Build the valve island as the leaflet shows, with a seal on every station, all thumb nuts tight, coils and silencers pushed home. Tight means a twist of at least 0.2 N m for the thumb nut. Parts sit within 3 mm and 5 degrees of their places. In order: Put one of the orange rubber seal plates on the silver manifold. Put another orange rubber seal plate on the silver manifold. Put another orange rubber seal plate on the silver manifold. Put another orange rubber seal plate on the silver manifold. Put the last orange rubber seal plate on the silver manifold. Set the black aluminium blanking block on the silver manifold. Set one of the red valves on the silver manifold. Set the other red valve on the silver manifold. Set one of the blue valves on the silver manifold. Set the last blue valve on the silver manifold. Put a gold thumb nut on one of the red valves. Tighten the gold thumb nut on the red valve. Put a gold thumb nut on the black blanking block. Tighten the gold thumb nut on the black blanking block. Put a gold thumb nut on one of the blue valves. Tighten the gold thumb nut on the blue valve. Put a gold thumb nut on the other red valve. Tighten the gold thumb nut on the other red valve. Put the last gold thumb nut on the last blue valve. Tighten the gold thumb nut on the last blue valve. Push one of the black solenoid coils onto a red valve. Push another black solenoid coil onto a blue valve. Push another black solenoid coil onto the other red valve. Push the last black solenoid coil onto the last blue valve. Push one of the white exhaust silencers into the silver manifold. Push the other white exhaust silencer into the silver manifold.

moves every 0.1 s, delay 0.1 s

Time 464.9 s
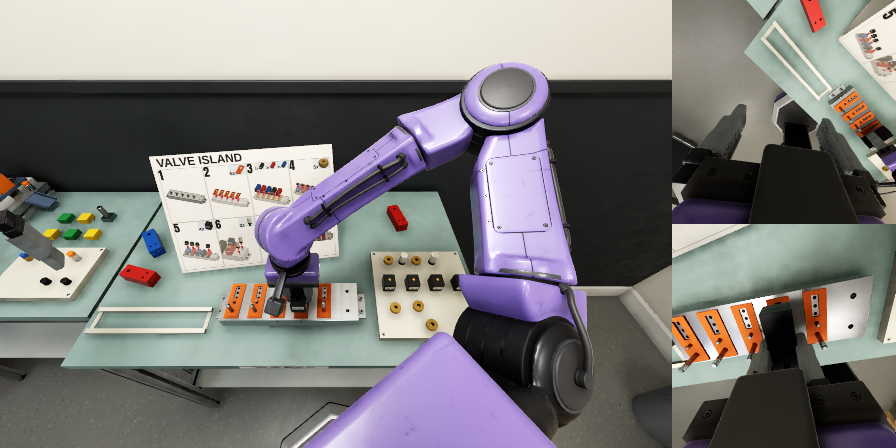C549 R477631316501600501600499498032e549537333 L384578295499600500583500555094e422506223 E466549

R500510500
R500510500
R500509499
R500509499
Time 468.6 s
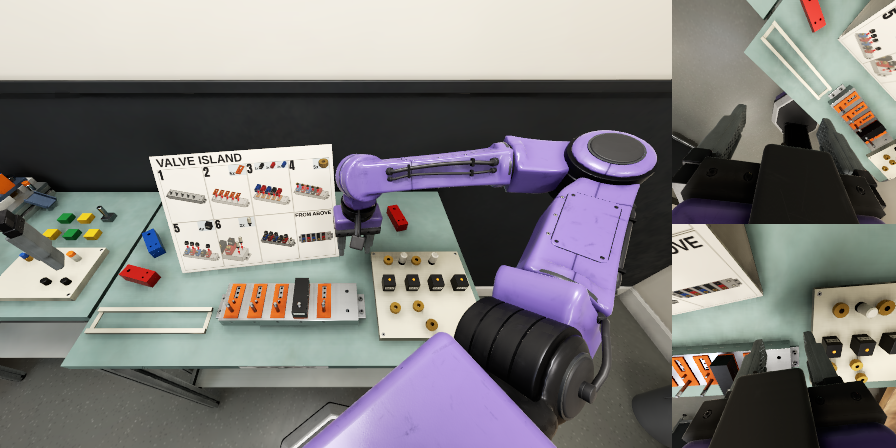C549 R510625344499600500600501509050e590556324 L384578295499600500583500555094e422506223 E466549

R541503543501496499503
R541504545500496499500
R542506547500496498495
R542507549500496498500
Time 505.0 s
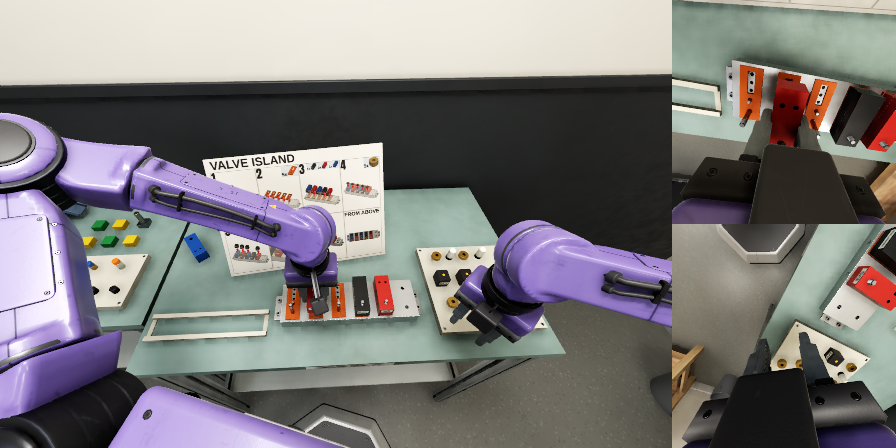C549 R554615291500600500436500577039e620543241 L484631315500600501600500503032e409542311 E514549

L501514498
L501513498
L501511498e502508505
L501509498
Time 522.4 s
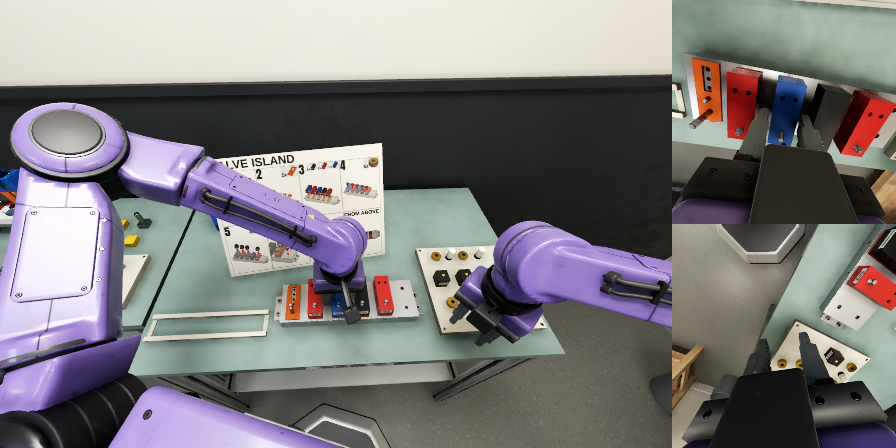C549 R554615291499600500436500577039e620543241 L497633315500600505600500503039e422540314 E514549

L488478501499514501500e479499493
L477486503499520501500
L467490505498523501500
L456492507498524501500e448517484
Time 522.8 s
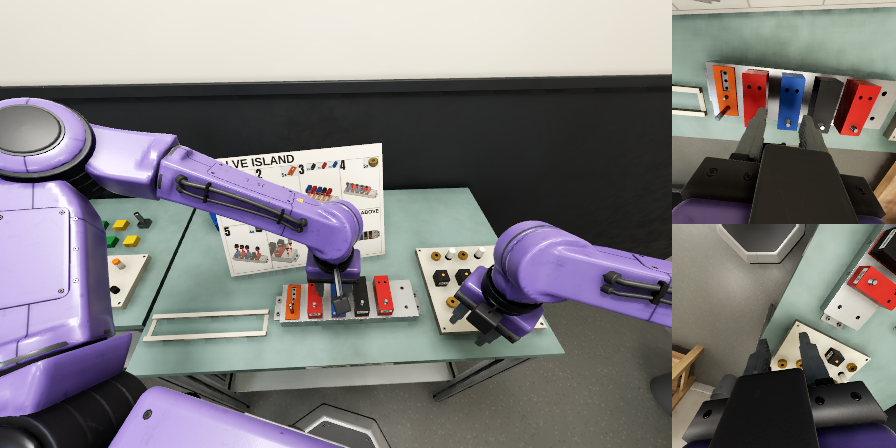C549 R554615291499600500436500577039e620543241 L492625316500600504599500488044e413540312 E514549

L447493508499525501503
L440494509499525501500
L436496510499525501505
L436497510498525501500e441536461
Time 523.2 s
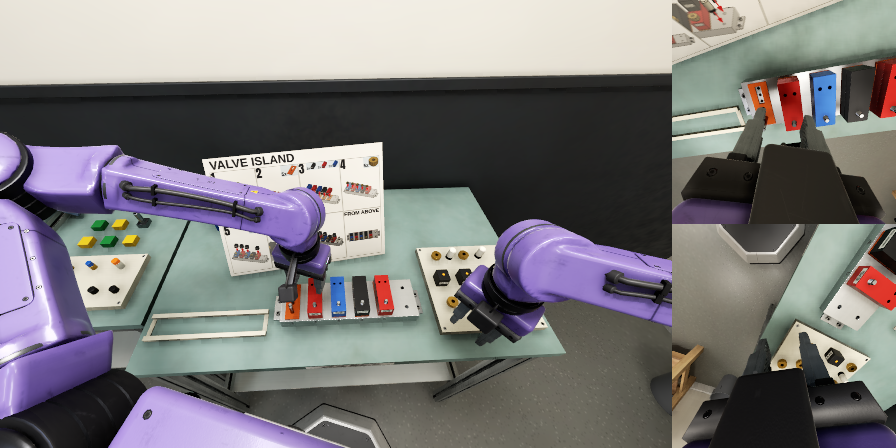C549 R554615291499600500436500577039e620543241 L478623318501600503594500465047e398545306 E514549

L438499510498525501500
L442500510499525502500
L445502510499525502500
L448503509500524502500
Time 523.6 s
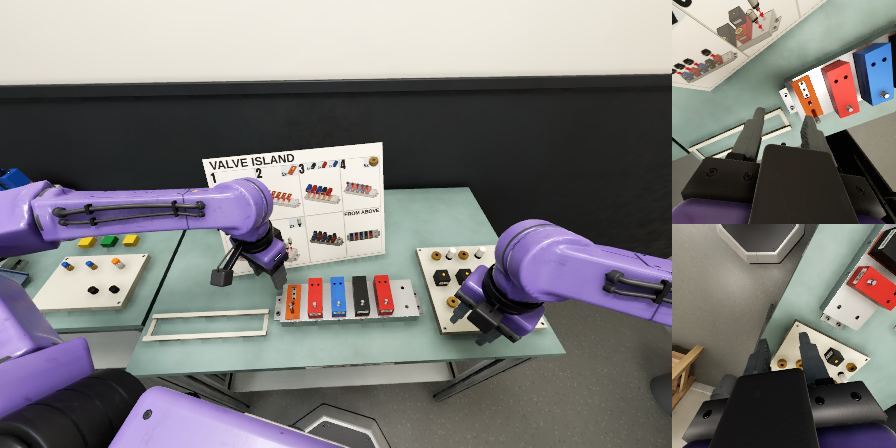C549 R554615291499600500436500577039e620543241 L456622323501600501578500437049e377560290 E514549

L449503509500524501504
L449503510500525501500
L449503511500525501500
L450503511500525501497
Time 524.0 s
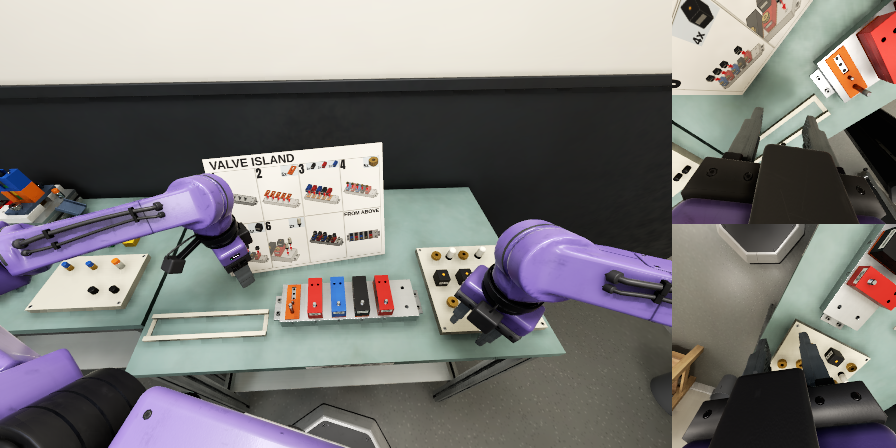C549 R554615291499600500436500577039e620543241 L440622326501600501558500418053e370572277 E514549

L451504511500524501500
L453504511500524501500
L455504512500525501500
L459505513500525501500
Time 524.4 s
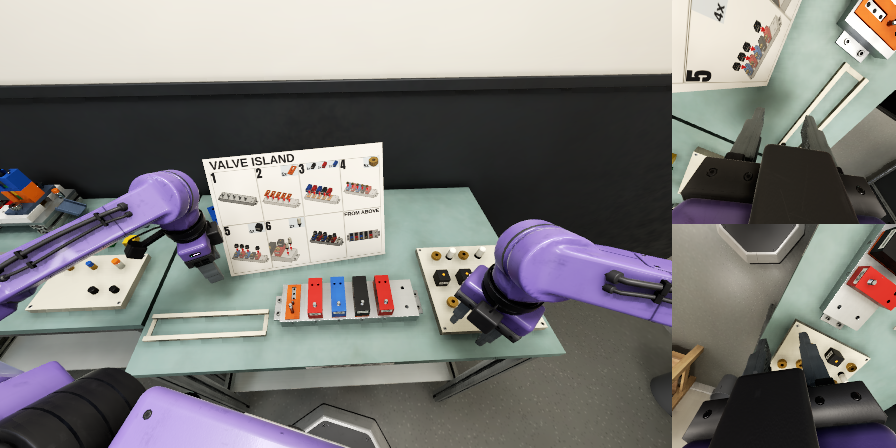C549 R554615291499600500436500577039e620543241 L425624330502600501534500406050e367581268 E514549

L462505515500525501500
L465506518500525501500
L467506521500525501500
L469507525500524501500
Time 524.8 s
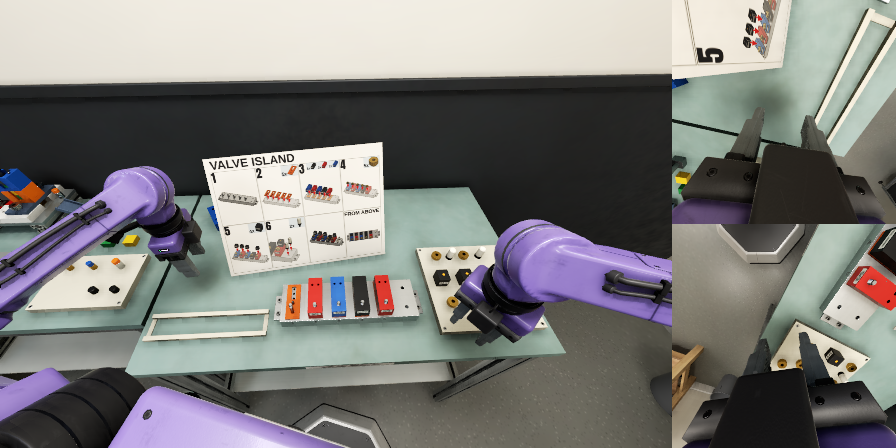C549 R554615291499600500436500577039e620543241 L413625335501600500506500400050e367584265 E514549

L470507529500524501500
L471506533501524501500
L472505536501525500500
L475505539501525500500
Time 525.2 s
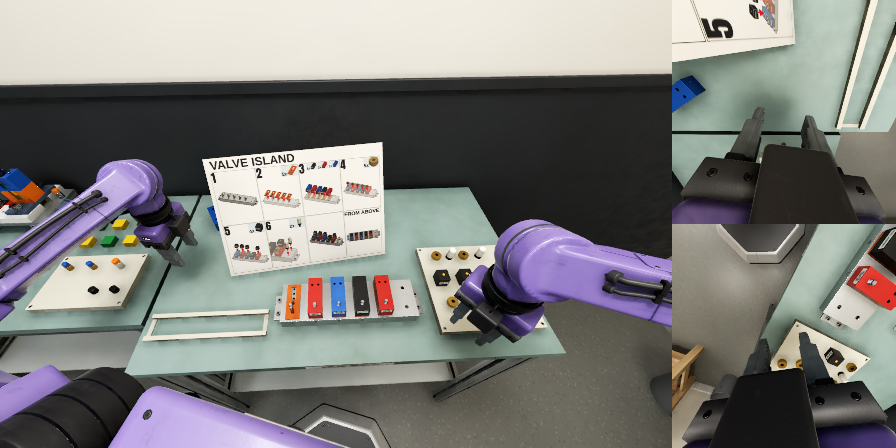C549 R554615291499600500436500577039e620543241 L404627344501600499479500402050e368581269 E514549

L478506542501525500500
L482507544501525501500
L486507546501524500500
L491509547501524500500
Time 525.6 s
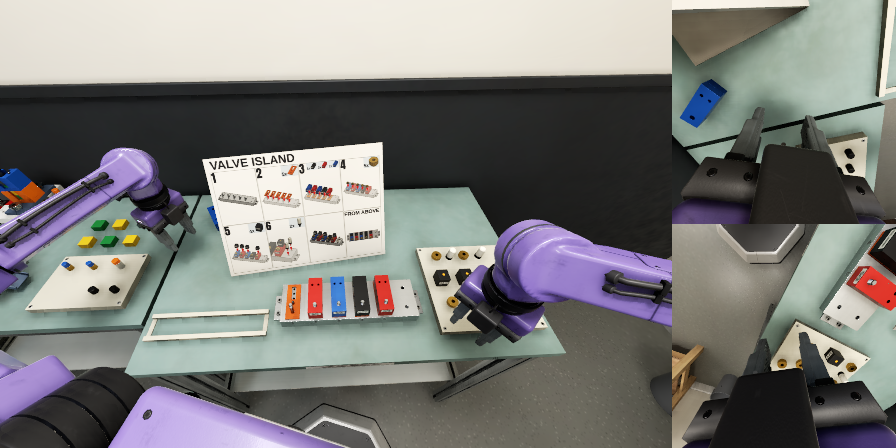C549 R554615291500600500436500577039e620543241 L397630357501600499452499412050e371570279 E514549

L498510548501524500500
L506510551502524500500
L514510553502523500500
L519510552502521500500
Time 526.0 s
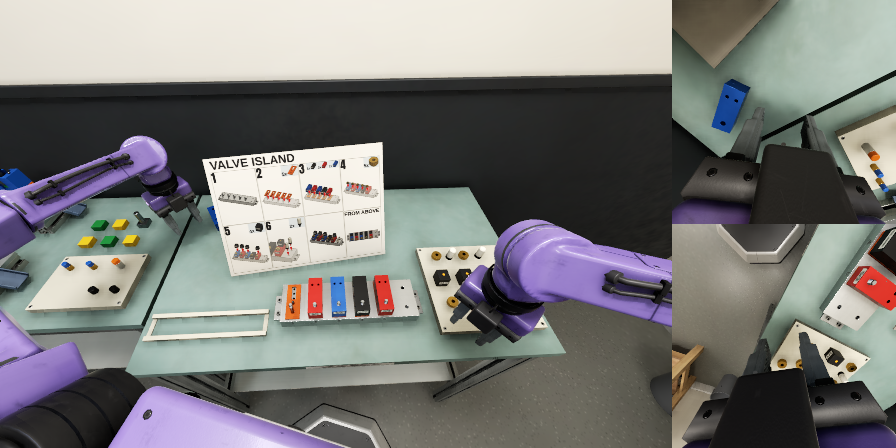C549 R554615291500600500436500577039e620543241 L396633372501600498431499428050e380560294 E514549

L522510548502519500500e540501544
L520509538501515500500
L517507527501511500500
L511504516
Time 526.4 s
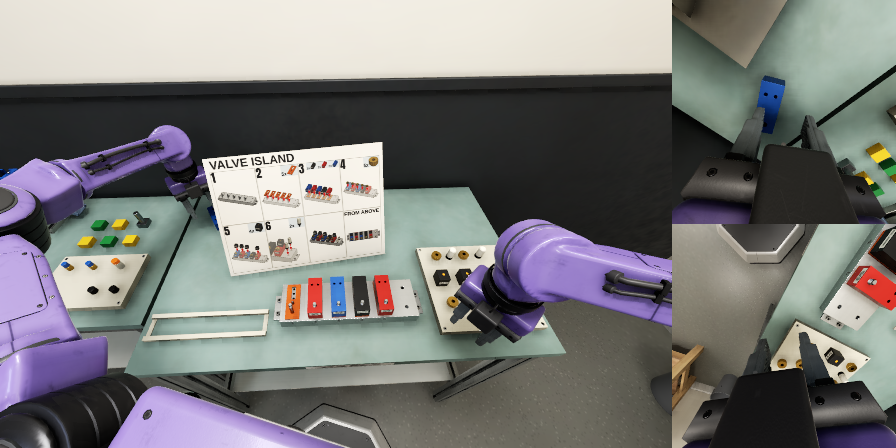C549 R554614291500600500436500577039e620543241 L402635386500600499418500443050e392560307 E514549

hold
hold
hold
hold
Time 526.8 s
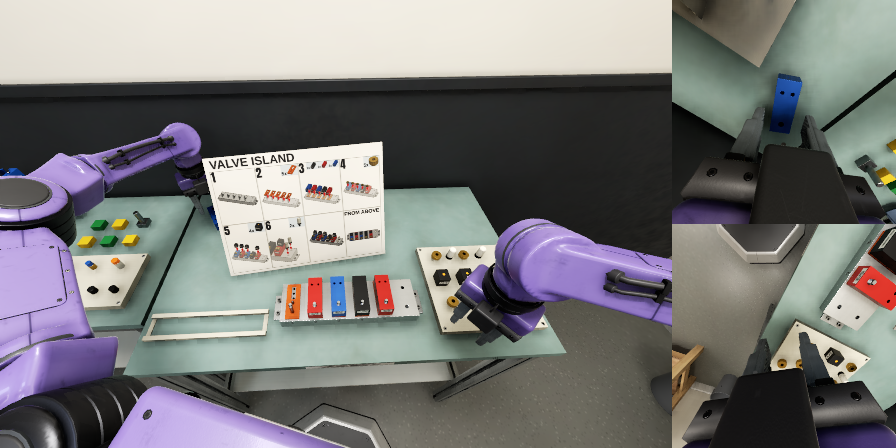C549 R554614291499600500436500577039e620543241 L404636389500600499416500446050e394560308 E514549

L500504500
L499508500
L499513500
L499517500
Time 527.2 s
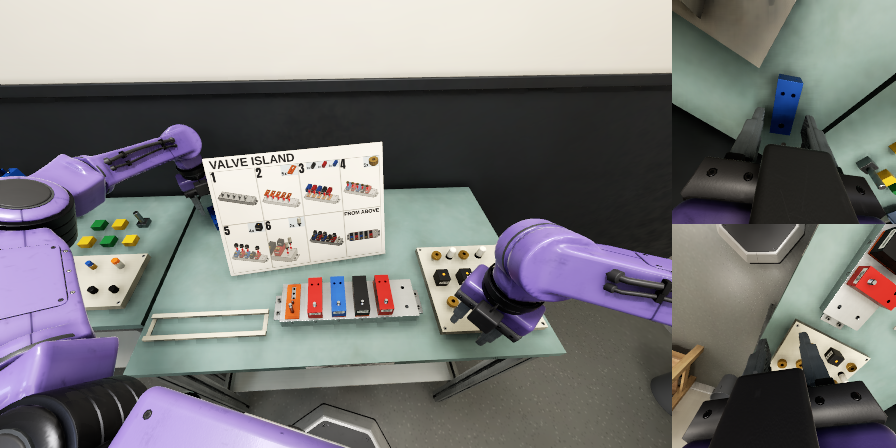C549 R554614291499600500436500577039e620543241 L404637389500600499416500446050e394561309 E514549

L499519500
L499519499
L500516499
L500513499
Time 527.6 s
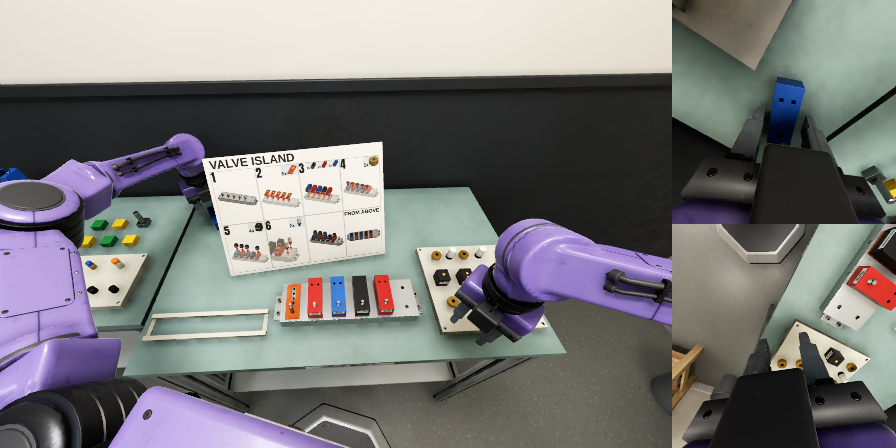C549 R554614291499600500436500577039e620543241 L404644389500600499416500446050e395563310 E514549

L501509500
L500506501
hold
hold
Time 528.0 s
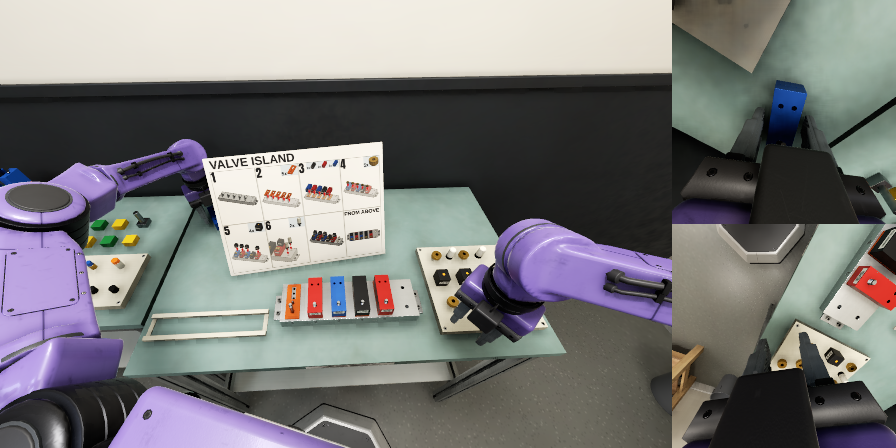C549 R554614291499600500436500577039e620543241 L404647389500600499416500446050e396564310 E514549

hold
hold
L500500500500500500460
L500500500500500500460
L500500500500500500462
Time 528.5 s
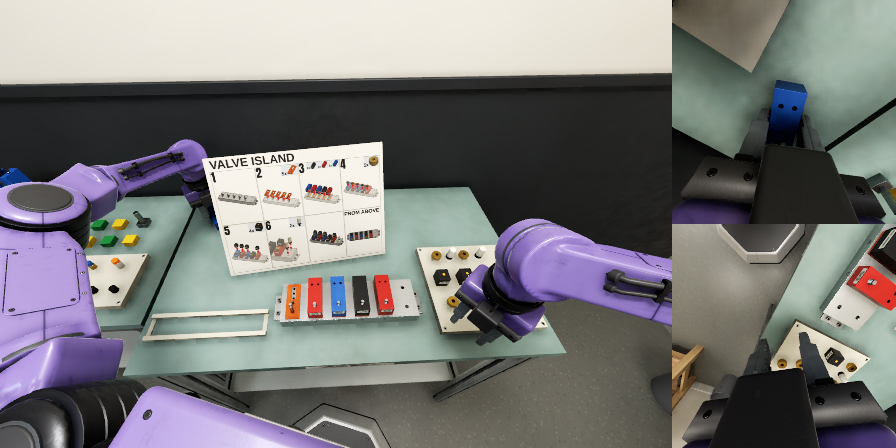C549 R554614291499600500436500577039e620543241 L404647390500600499416500446031e396564310 E514549

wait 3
L500495500
L500489499
L500481499
L499476497
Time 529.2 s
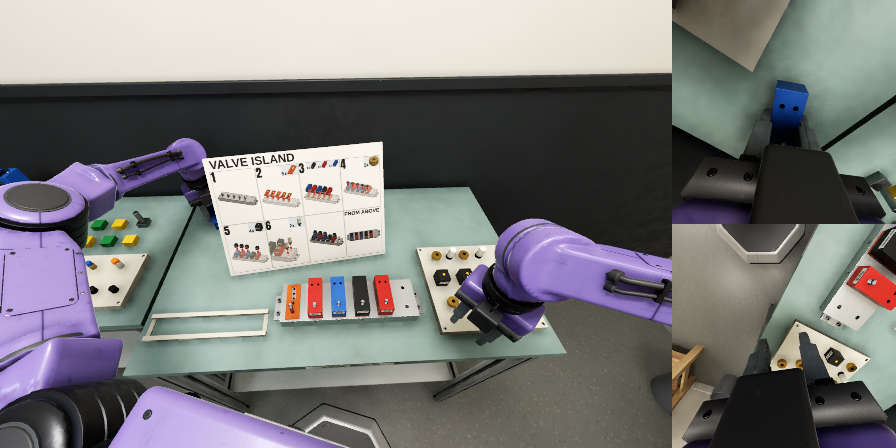C549 R554614291499600500436500577039e620543241 L404644389500600500416500446032e395563309 E514549

L497475491500495500500
L492477483500489500500
L484480467500483500500e465492467
L477482452500480499500
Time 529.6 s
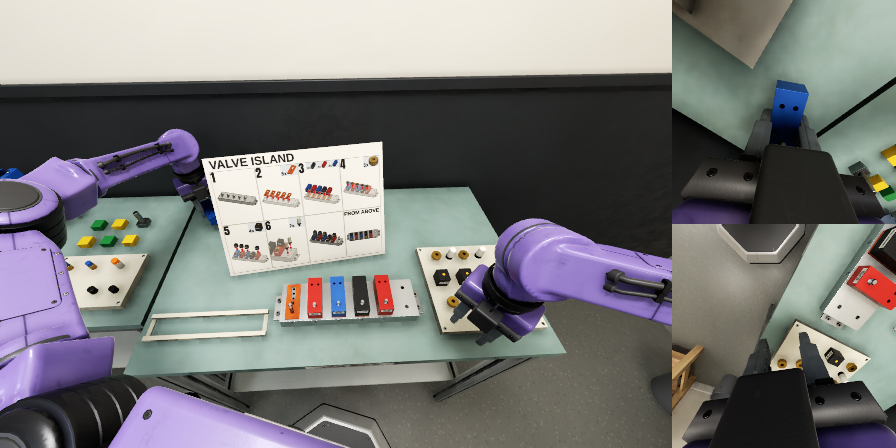C549 R554615291499600500436500577039e620543241 L402637385500600500421500439032e389560304 E514549

L475484441499478499500
L479487438499477499500
L490489442499477500500
L500489449499476500500
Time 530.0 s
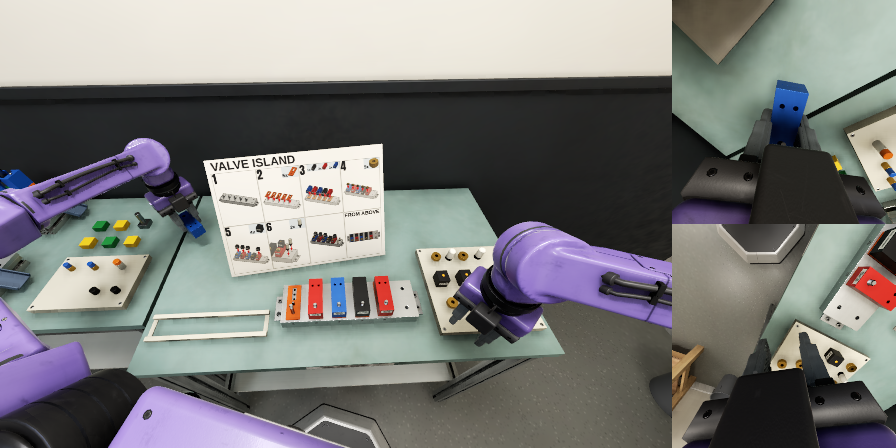C549 R554616291499600500436500577039e620544241 L394633367501600501439501421032e374566285 E514549

L509490454499476500500
L513490456499476500500
L516491458499477500500
L519491459499477500500
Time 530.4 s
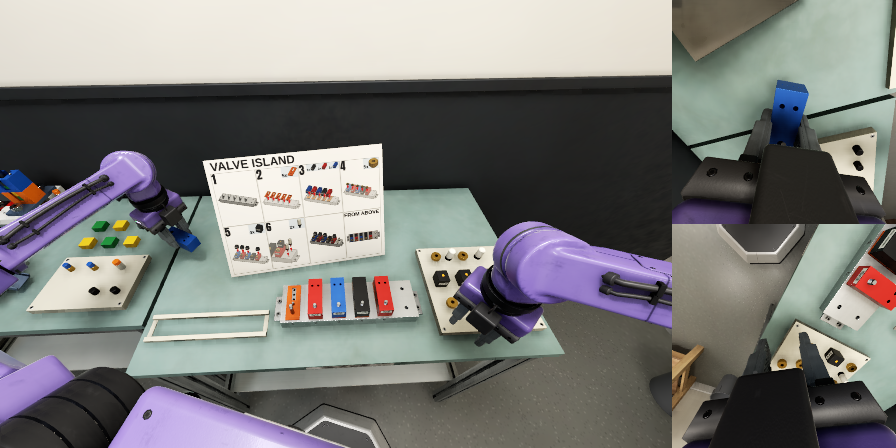C549 R554616291499600500436500577039e620544241 L397631354501600501458501409032e369575275 E514549

L522492461499476500500
L524493463499476500500
L524495467499476500500
L525495470499476500500
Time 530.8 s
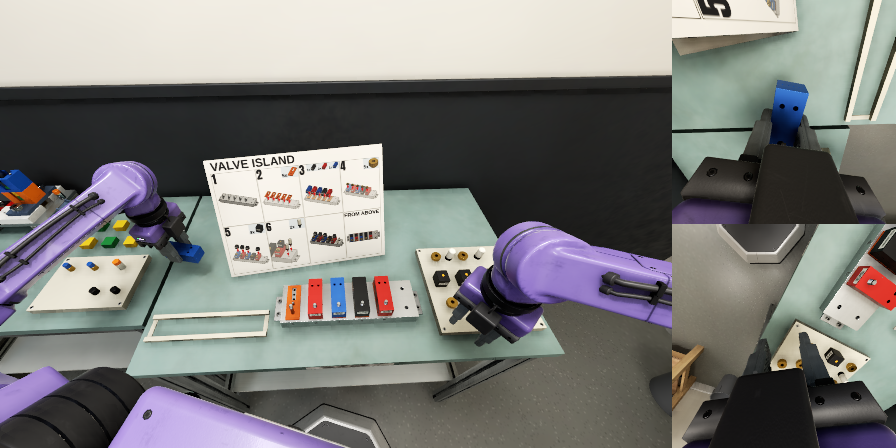C549 R554616291499600500436500577039e620544241 L404628340501600501487501401032e367586265 E514549

L525496473499476500500
L525495476499476500500
L526495480499476500500
L528495483499476500500
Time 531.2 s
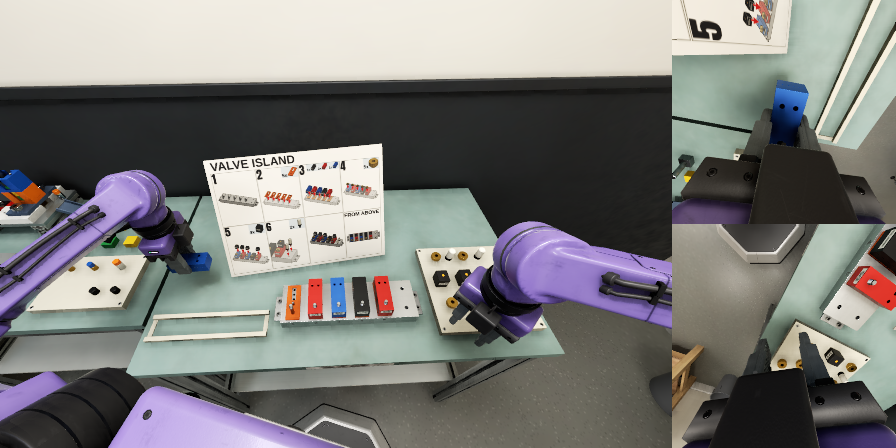C549 R554616291499600500436500577039e620544241 L412627333500600501514501401032e367586262 E514549

L530495486500477500500
L532495488500477499500
L533495490500477499500
L534496490500476499500
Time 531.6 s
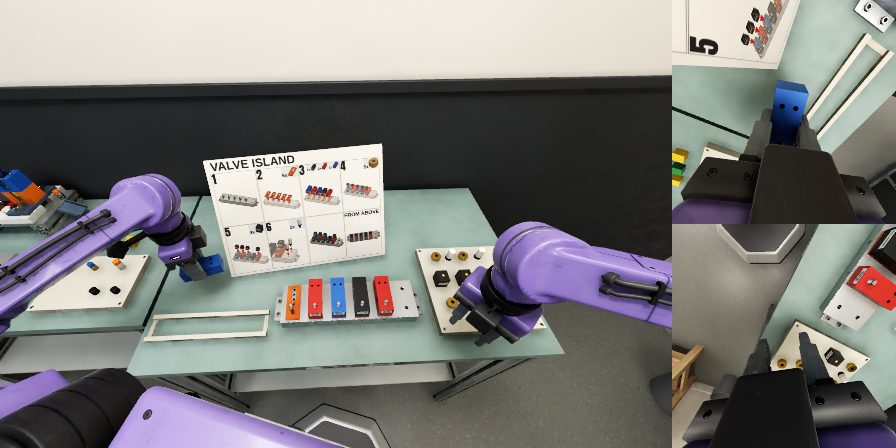C549 R554616291500600500436500577039e620544241 L422625328500600501539501408032e367582265 E514549

L535496491500476500500
L536496492500476500500
L536496492500477500500
L536497493500477499500
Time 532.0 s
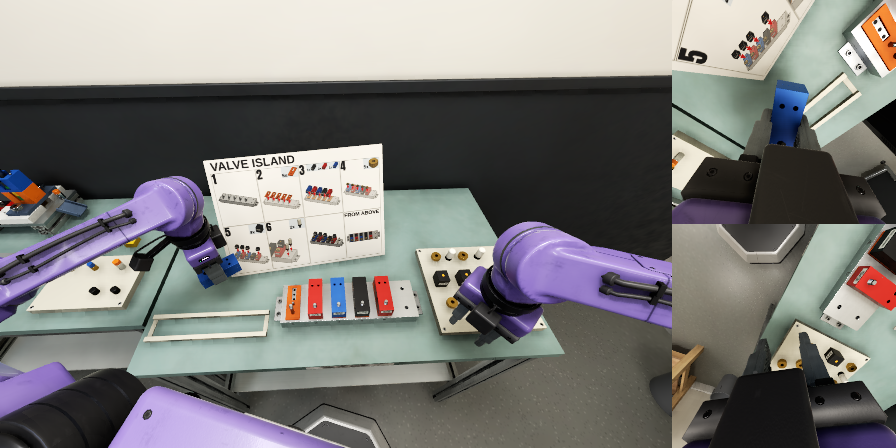C549 R554616291500600500436500577039e620544241 L433624326499600501562501421032e368576273 E514549

L535497492500477499500
L534497492500477499500
L533498491500477499500
L532498490500476499500
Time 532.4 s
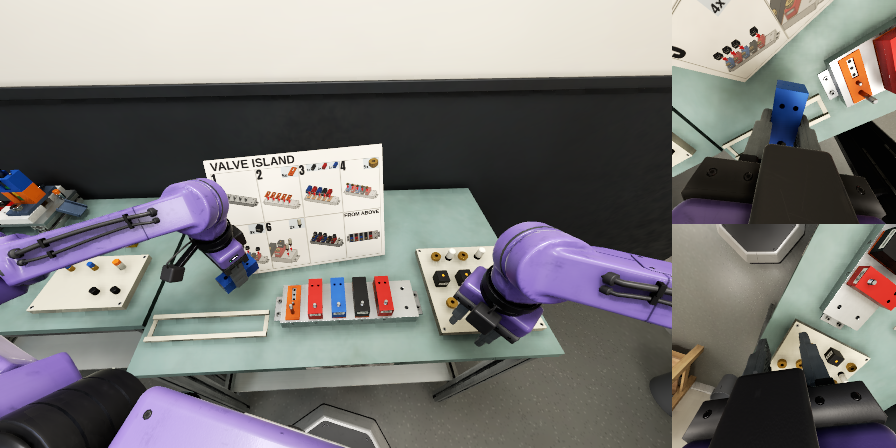C549 R554616291500600500436500577039e620543241 L444624323500600501580501440032e371569281 E514549

L532499490500476499500
L532499490500476500500
L532500490500477500500
L532500489500477500500
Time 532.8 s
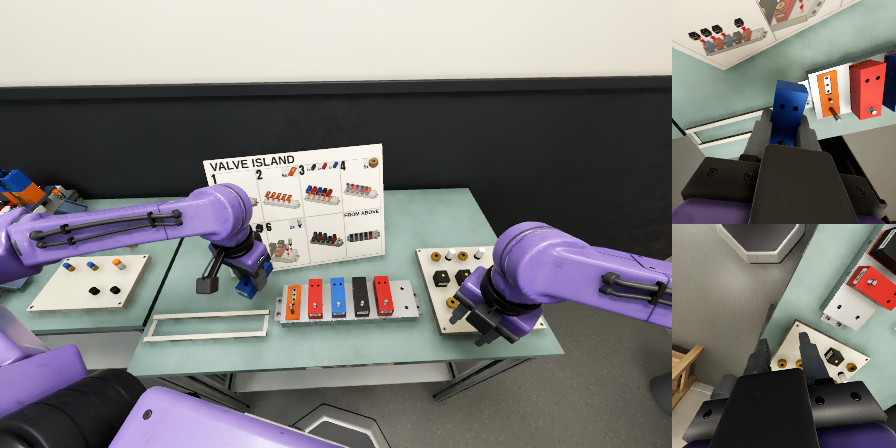C549 R554616291500600500436500577039e620543241 L454624319499600501593501463032e377561290 E514549

L531500490500477499500
L529500491500477499500
L527501493500479499500
L525502494501481499500e522486518
